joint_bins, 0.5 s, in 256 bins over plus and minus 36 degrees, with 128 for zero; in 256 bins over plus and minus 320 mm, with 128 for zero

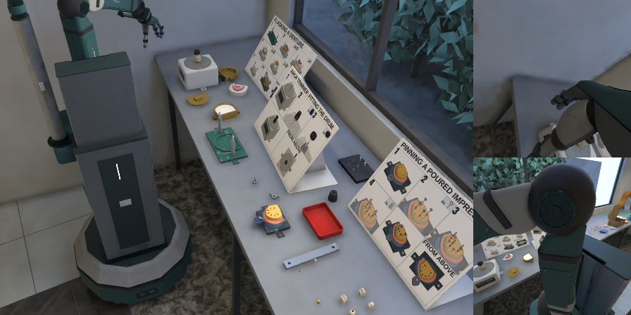R joints 45 -10 126 27 3, 377 -288 1022, 2 3 -100, 68 -73 -1, 93, tips 15 -7 124, 21 101 126, 4 102 126. Torso joints 527. Base. Camera -1490 38 1940, 70 -28 -66, -36 -93 0

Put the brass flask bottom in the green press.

160 162 93 129 139 255 128 128 128 128 128 128 128 128 128 128 128 128 128
